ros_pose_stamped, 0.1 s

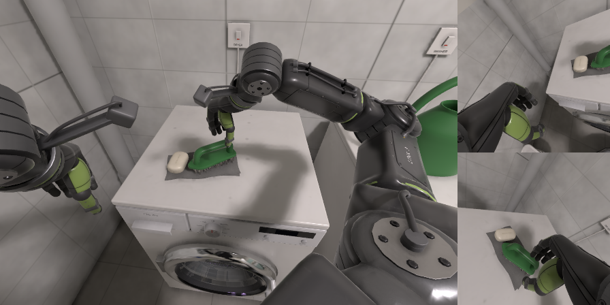R 424 -289 163, 1 0 -100, 100 -7 1, 42, tips 15 18 125, 21 75 125, 5 75 126, -12 76 122, -27 78 109. L 389 9 196, 0 0 -100, -100 0 0, 41, tips 15 -19 124, 21 -74 125, 4 -75 125, -13 -75 121, -27 -77 109. Camera 87 -52 471, 59 -46 -66, -61 -79 0
right_pose: {position: {x: 0.4242, y: -0.2895, z: 0.1631}, orientation: {x: 0.731, y: 0.682, z: 0.003, w: 0.004}}
right_gripper: {position: 0.0420}
right_thumb: {thumb_x: 0.0152, thumb_y: 0.0182, thumb_z: 0.1247}
right_index: {index_x: 0.0209, index_y: 0.0754, index_z: 0.1252}
right_middle: {middle_x: 0.0045, middle_y: 0.0749, middle_z: 0.1255}
right_ring: {ring_x: -0.0125, ring_y: 0.0756, ring_z: 0.1219}
right_little: {little_x: -0.0273, little_y: 0.0778, little_z: 0.1089}
left_pose: {position: {x: 0.3887, y: 0.0095, z: 0.1956}, orientation: {x: -0.707, y: 0.707, z: 0.000, w: 0.001}}
left_gripper: {position: 0.0406}
left_thumb: {thumb_x: 0.0151, thumb_y: -0.0189, thumb_z: 0.1242}
left_index: {index_x: 0.0207, index_y: -0.0742, index_z: 0.1255}
left_middle: {middle_x: 0.0037, middle_y: -0.0749, middle_z: 0.1252}
left_ring: {ring_x: -0.0126, ring_y: -0.0748, ring_z: 0.1213}
left_little: {little_x: -0.0273, little_y: -0.0766, little_z: 0.1091}

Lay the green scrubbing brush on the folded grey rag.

right_pose: {position: {x: 0.4020, y: -0.2852, z: 0.1757}, orientation: {x: 0.731, y: 0.683, z: 0.001, w: 0.001}}
right_middle: {middle_x: 0.0046, middle_y: 0.0750, middle_z: 0.1256}
right_ring: {ring_x: -0.0125, ring_y: 0.0758, ring_z: 0.1220}
right_little: {little_x: -0.0272, little_y: 0.0778, little_z: 0.1088}
left_pose: {position: {x: 0.3892, y: 0.0096, z: 0.1955}, orientation: {x: -0.707, y: 0.707, z: 0.000, w: 0.001}}
left_gripper: {position: 0.0409}
left_thumb: {thumb_x: 0.0146, thumb_y: -0.0186, thumb_z: 0.1240}
left_index: {index_x: 0.0207, index_y: -0.0740, index_z: 0.1254}
left_middle: {middle_x: 0.0038, middle_y: -0.0743, middle_z: 0.1253}
left_little: {little_x: -0.0270, little_y: -0.0771, little_z: 0.1095}
